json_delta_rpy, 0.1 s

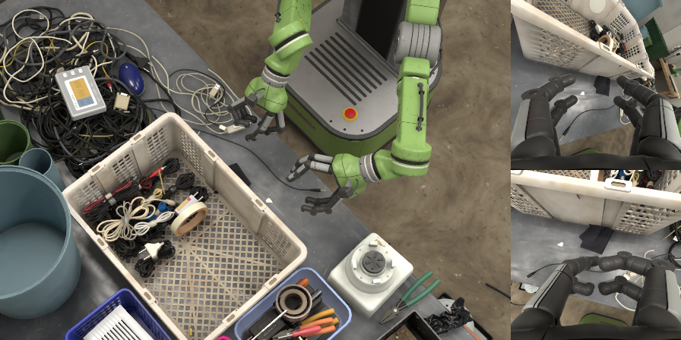R 592 175 113, 60 16 -79, 25 -97 0, 0, tips 0 0 147, 18 11 108, -18 11 108, -18 -11 108. L 599 360 143, 69 -51 -51, -10 -77 63, 60, tips 18 38 147, 18 -38 147, -18 -38 146, -18 38 146. Camera 1145 805 1795, -28 -30 -91, -75 66 1

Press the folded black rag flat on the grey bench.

{"right": {"position": {"x": -7.5, "y": -16.6, "z": 6.3}}, "left": {"position": {"x": -13.4, "y": -0.6, "z": 9.5}, "rotation": {"roll": 1.9, "pitch": 0.4, "yaw": 0.2}}}
